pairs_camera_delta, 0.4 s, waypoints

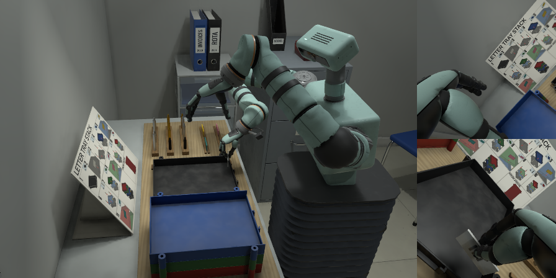R 78 65 1399, -3 85 53, -99 4 -12, 0, tips 14 36 105, 17 46 105, 2 44 105. L 1 -60 931, -3 85 53, 100 -1 7, 81, tips 13 10 103, 18 -89 104, 3 -90 105. Base. Camera 888, 3 -85 -53

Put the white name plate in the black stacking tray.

R: position x=+24 y=+32 z=-29 rotation rx=-0.2 ry=-0.1 rz=-0.1 grip=+1 thumb thumb_x=+4 thumb_y=+31 thumb_z=-17 index index_x=-1 index_y=-20 index_z=-10 middle middle_x=+2 middle_y=-11 middle_z=-6 | L: position x=+1 y=+0 z=-1 | base forward=+0 left=+0 turn_left=+0.0
